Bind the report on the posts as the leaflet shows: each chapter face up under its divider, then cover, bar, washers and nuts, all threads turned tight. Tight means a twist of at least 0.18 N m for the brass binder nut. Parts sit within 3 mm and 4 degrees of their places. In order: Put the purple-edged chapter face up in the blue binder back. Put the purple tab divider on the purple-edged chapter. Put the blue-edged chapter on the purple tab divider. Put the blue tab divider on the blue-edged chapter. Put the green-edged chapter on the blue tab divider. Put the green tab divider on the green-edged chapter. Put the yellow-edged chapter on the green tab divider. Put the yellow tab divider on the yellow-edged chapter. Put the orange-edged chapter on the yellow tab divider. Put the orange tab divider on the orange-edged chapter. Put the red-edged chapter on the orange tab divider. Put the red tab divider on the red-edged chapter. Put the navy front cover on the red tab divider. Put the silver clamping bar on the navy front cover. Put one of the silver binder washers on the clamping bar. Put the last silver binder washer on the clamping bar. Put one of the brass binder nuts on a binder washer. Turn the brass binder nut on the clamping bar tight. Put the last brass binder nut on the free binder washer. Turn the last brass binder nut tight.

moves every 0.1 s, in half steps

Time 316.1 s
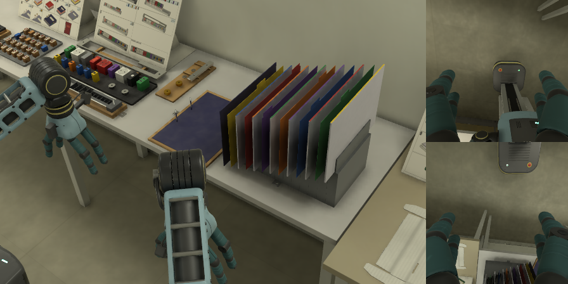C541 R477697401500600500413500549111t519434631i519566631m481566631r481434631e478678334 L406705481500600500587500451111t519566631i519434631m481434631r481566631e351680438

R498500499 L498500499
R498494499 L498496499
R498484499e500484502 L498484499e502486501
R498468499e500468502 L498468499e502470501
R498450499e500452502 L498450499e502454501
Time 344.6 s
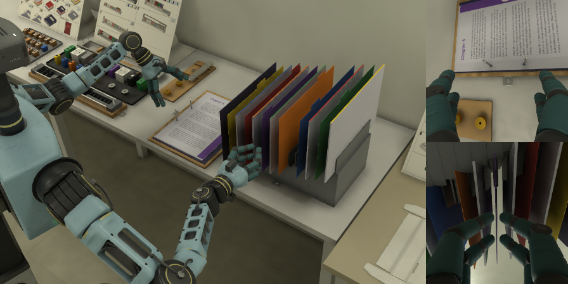C541 R511756528562500578422499562006t519489631i519511631m481511631r481489631e459739413 L446774633553584485440524424111t519566631i519434631m481434631r481566631e358746595

hold
hold
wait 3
R496498501
hold
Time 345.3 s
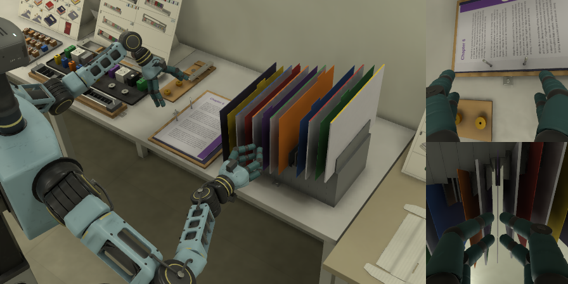C541 R512756528562500578422500562006t519489631i519511631m481511631r481489631e459739413 L446774633553584485440524424111t519566631i519434631m481434631r481566631e358746595

hold
hold
hold
R506500509
R513500520
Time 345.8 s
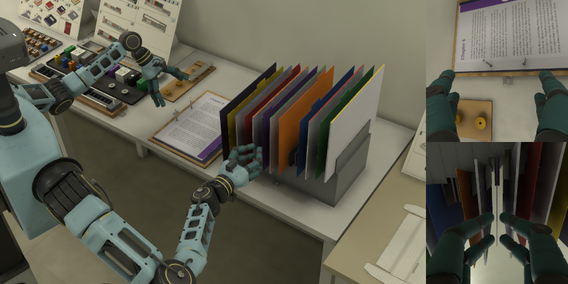C541 R512756529562500578422500562006t519489631i519511631m481511631r481489631e459739413 L445774633553584485440524424111t519566631i519434631m481434631r481566631e358746595

R520498526
R521498528
R521498528
R520498526
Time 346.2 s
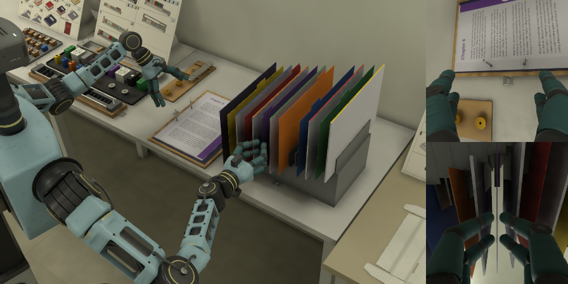C541 R515756533562500578422500562006t519489631i519511631m481511631r481489631e460742418 L446774633553584485440524424111t519566631i519434631m481434631r481566631e358746595

R515498519
hold
hold
Rt500504500i500495500m500496500r500505500
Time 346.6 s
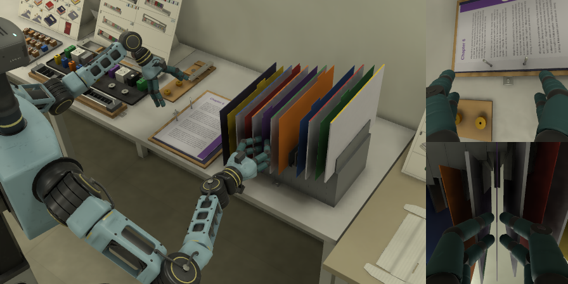C541 R517756536562500578422500562006t519489631i519511631m481511631r481489631e461743420 L446774633553584485440524424111t519566631i519434631m481434631r481566631e358746595

hold
Rt500504500i500495500m500496500r500505500
Rt500504500i500496500m500495500r500504500
Rt500504498i500492496m500493497r500508496
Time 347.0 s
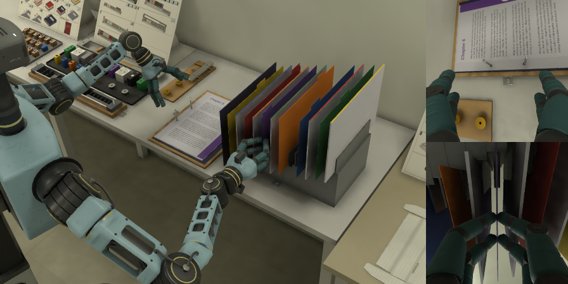C541 R517756536562500578422500562000t519492631i519508632m481508631r481493632e461743420 L445774633553584485440524424111t519566631i519434631m481434631r481566631e358746595

Rt500514492i500477486m500478487r500522486
Rt500522485i500466474m500467475r500534474
Rt500524484i500464471m500465472r500536471
R498494499t500523485r500535472
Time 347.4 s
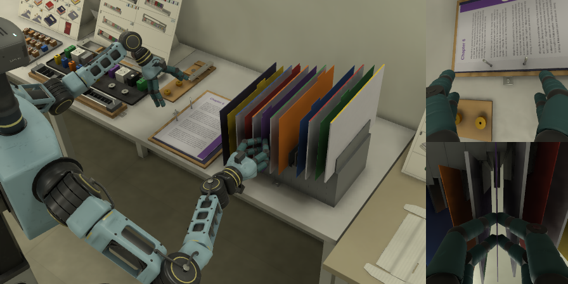C541 R517756536562500578422500562000t519495629i519505630m481505630r481495630e461743420 L445774633553584485440524424111t519566631i519434631m481434631r481566631e358746595

R498474499i500465472m500466473
R498450499
R500420498503500497500e521460493
R500396498507500494500e521456493
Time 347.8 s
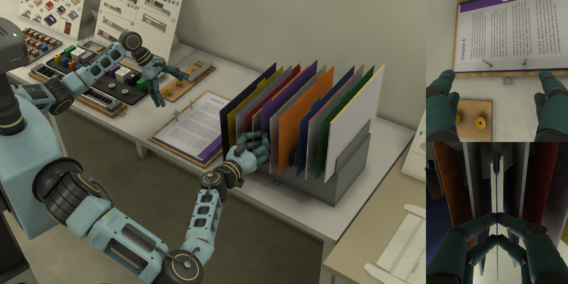C541 R518748536562499578422500562000t519495629i519505630m481505630r481495630e463740419 L446774633553584485440524424111t519566631i519434631m481434631r481566631e358746595

R500376498512500491500e521454493
R498362499514500489500e519456495
R498354499516500488500
R498350499514500489500
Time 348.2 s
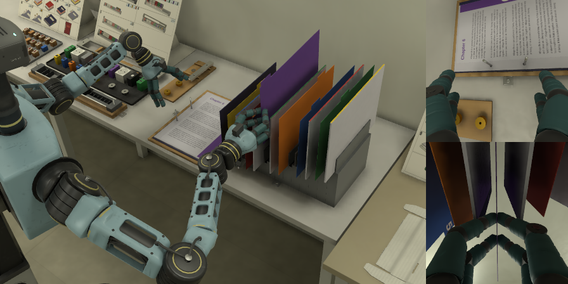C541 R518726536562490578422499562000t519495629i519505630m481505630r481495630e466732418 L446774633553584485440524424111t519566631i519434631m481434631r481566631e358746595

R496350499514500489500
R490356502516500490500
R462386523521498501500
R431422547526496514500
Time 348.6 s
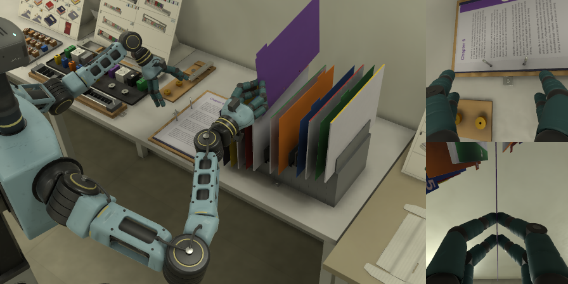C541 R515704538562482577422496562000t519495629i519505630m481505630r481495630e469726420 L446773633553584485440524424111t519566631i519434631m481434631r481566631e358746595

R403466568527494527500
R387498578528494532500e510554594
R382520583527494537500
R378526584528492539500
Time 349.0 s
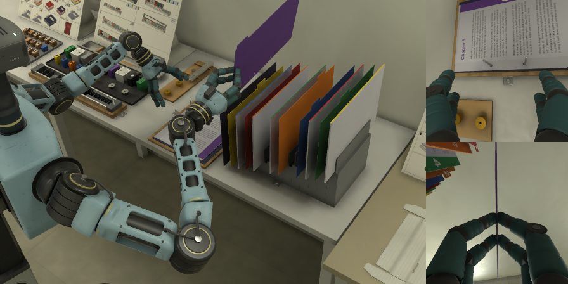C541 R498704550563482576423472557000t519495629i519505630m481505630r481495630e471734433 L446774633553584485440524424111t519566631i519434631m481434631r481566631e358745595

R378528584528492539500
R378528582528492539500
R380532582528492539500e451568623
R381536579528492539500e441562615
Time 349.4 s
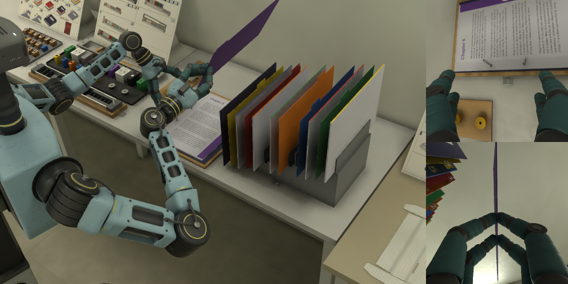C541 R478709564563484576430447548000t519495629i519505630m481505630r481495630e466746453 L445774633553584485440524424111t519566631i519434631m481434631r481566631e358745595

R390548573528492541500e431558598
R400560565528492541500e424558578
R417580550530492540500e423558549
R433598538530492540500e427556523
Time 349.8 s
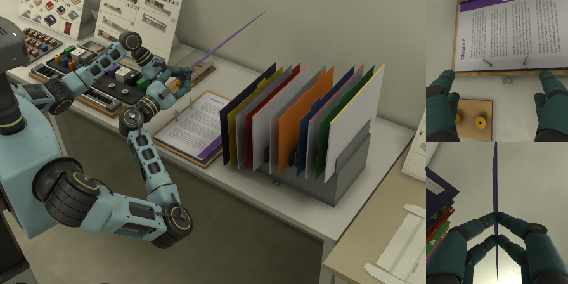C541 R463719575564486576443426535000t519495629i519505630m481505630r481495630e454756467 L445774633553584485440524424111t519566631i519434631m481434631r481566631e358746595

R449616526528492541500e432552500
R459626518528492541500e437548486
R466634512529492543500e442544479
R469638509529492543500t500522486m500465472e444538478
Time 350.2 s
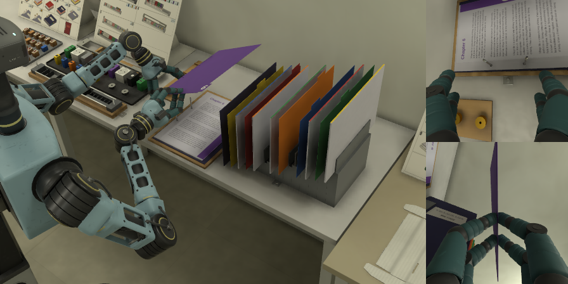C541 R456740579564489576461410519000t519495629i519505630m481505630r481495630e443764466 L445774633553584485440524424111t519566631i519434631m481434631r481566631e358746595

R469638509529492543500e448532481
R471636509528492541500e452526487
R475626506525492537500e461520491
R482610504522492534500e470514495
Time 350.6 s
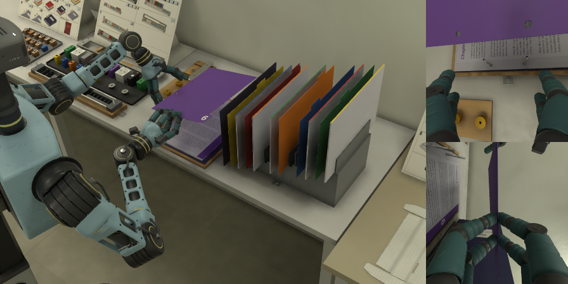C541 R452762581563491577482402504000t519495629i519505630m481505630r481495630e435769464 L445774633553584485440524424111t519566631i519434631m481434631r481566631e358746595

R490592500519494530500e479508499
R494576499516496525500
R497550497510496516500
R499526496506498509500
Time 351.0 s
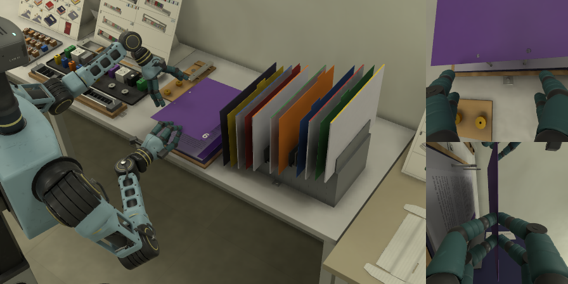C541 R451774581562493578495400495000t519495629i519505630m481505630r481495630e432770464 L445774633553584485440524424111t519566631i519434631m481434631r481566631e358745595

hold
hold
R500498498
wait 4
R501498496
hold
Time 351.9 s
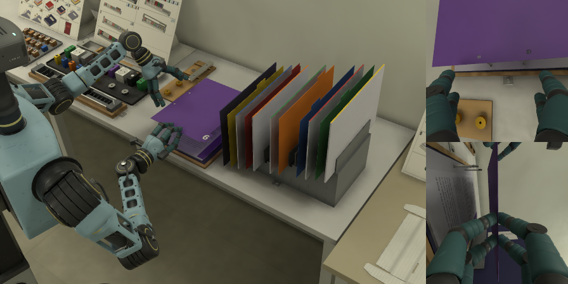C541 R451774581562493578496400494000t519495629i519505630m481505630r481495630e432770463 L445774633553584485440524424111t519566631i519434631m481434631r481566631e358745595

hold
hold
R500512498502500500500
R498524499503502497500
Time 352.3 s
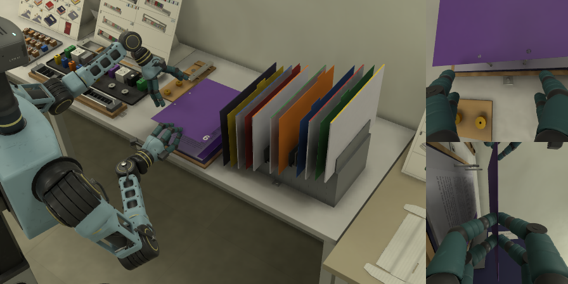C541 R451775581562493578496400494000t519495629i519505630m481506630r481495630e432770463 L445774633553584485440524424111t519566631i519434631m481434631r481566631e358745595

R498528499t500521487
R498522499
R499516496
R499512496
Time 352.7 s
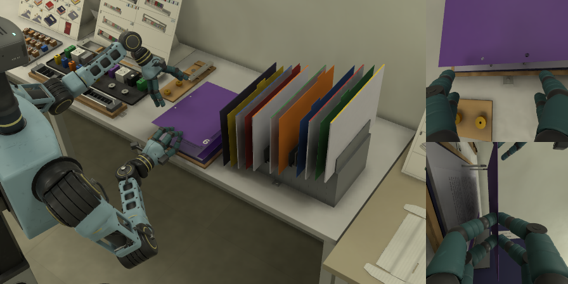C541 R451779581562491578495400493000t519495629i519505630m481506630r481495630e431770464 L445774633553584485440524424111t519566631i519434631m481434631r481566631e358745595

R499512496
R500514498
R500514498499500502500
R500512498495500505500
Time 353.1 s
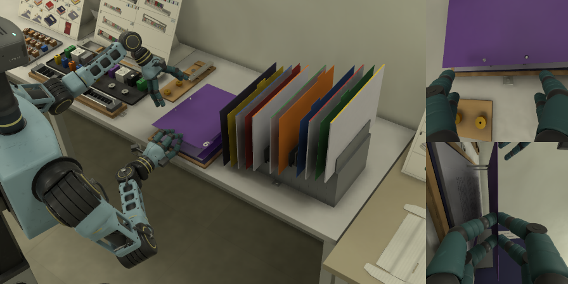C541 R451782581563492578495400493000t519495629i519505630m481506630r481495630e431770465 L445774633553584485440524424111t519566631i519434631m481434631r481566631e358745595

R500510498490500509500
R502508500486498511500
R500504500488498509500
hold
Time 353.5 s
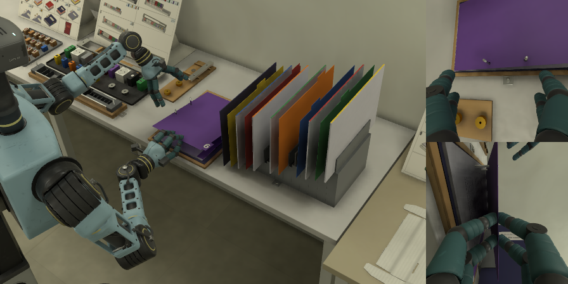C541 R451783582562501578501400500000t519495629i519505630m481506630r481495630e430771464 L445774633553584485440524424111t519566631i519434631m481434631r481566631e358745595

R500498498497500503500
hold
hold
hold
R501500498491500506500t500511494i500480488m500480488r500519489
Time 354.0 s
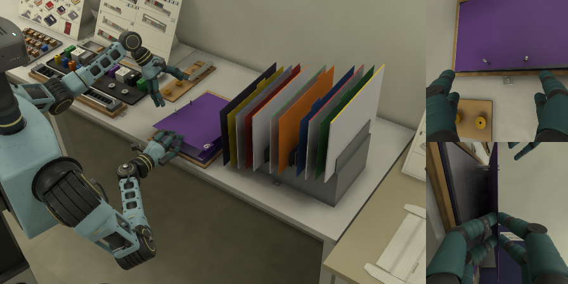C541 R451783582562502578502400501000t519495629i519505630m481506630r481495630e430771464 L445774633553584485440524424111t519566631i519434631m481434631r481566631e358745595

R501500498481502515500t500499500i500499500m500501500r500501500
R501504498474500520500t500498500i500502500m500502500r500498500
R502506500471500523500t500496500i500504500m500504500r500496500
R500510500469500524500
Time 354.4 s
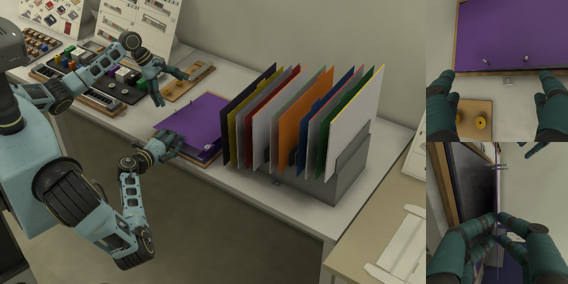C541 R451784582562517577511401513000t519492630i519508631m481508631r481492631e429771464 L445774633553584485440524424111t519566631i519434631m481434631r481566631e358745595

R500512502469500526500e508494519
R500512500471500525500
R497512497473500523500
R483510479479500515500
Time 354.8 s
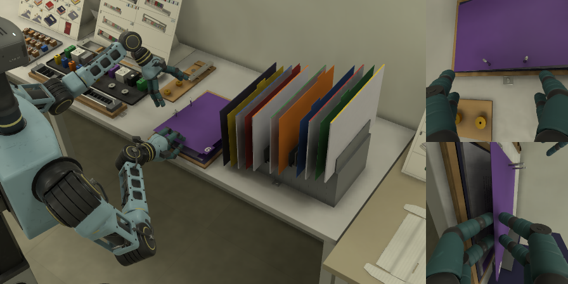C541 R452787582558538572524407529004t519490630i519510631m481510630r481490630e430770466 L445774633553584485440524424111t519566631i519434631m481434631r481566631e358746595

R470506462487498505500
R485496444487496487500
R512482436484492465500
R542470435475488448500i500502500m500501500r500499500
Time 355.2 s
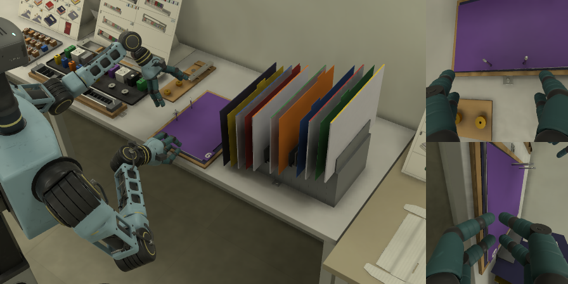C541 R449787575558542570520410538004t519490629i519510631m481510630r481490630e431771461 L445774633553584485440524424111t519566631i519434631m481434631r481566631e358746595

R562464438471486439500t500498501m500502500r500498500
R575462441470484435500i500502500e574472450
R579460442470484433500m500502501r500498501e576464449
R581460444470484433500t500498501i500501501
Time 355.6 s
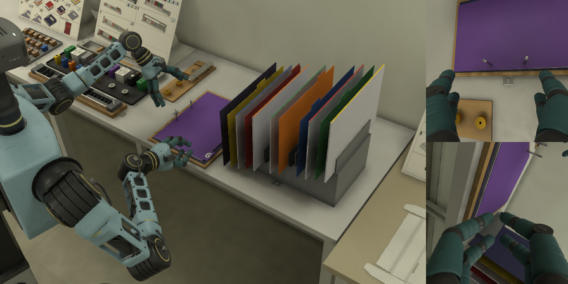C541 R460781565565532569485416553007t519488630i519512631m481512630r481488630e442768452 L445774633553584485440524424111t519566631i519434631m481434631r481566631e358746595

R579462444469484431500
R579460444469484431500r500499500
R579460444470484433500
R581460444470486433500
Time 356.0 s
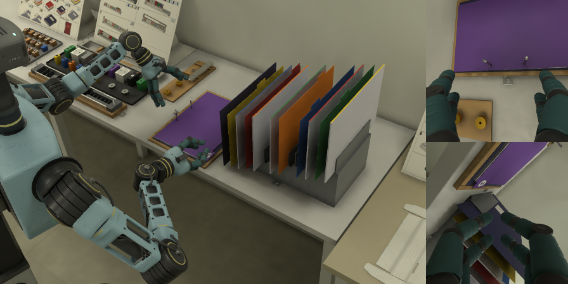C541 R473774556568519571452439563009t519487631i519513631m481513631r481487631e452760442 L445774633553584485440524424111t519566631i519434631m481434631r481566631e358745595

R580462446470486433500
R580462446470484433500e549434439
R578462447468484434500
R574462450471486439500
